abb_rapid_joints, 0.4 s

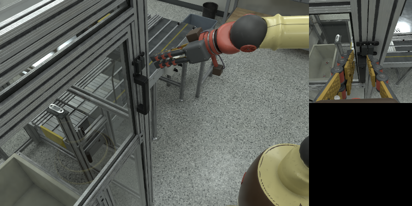R joints -19 -24 19 102 -31 31 37, 592 115 1596, 83 0 -56, 1 -100 0, 27. Torso joints 405. Camera 294 656 2063, 35 -58 -74, -86 -51 -1
MoveAbsJ [-18.8,-23.8,19.2,102.2,-30.5,31.4,37.2], vmax, fine, tool0;
g_MoveTo 26.6;
Set_torso [405.0];

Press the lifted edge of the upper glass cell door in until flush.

MoveAbsJ [-21.3,-29.0,19.1,106.3,-31.3,34.2,39.1], vmax, fine, tool0;
g_MoveTo 84.5;
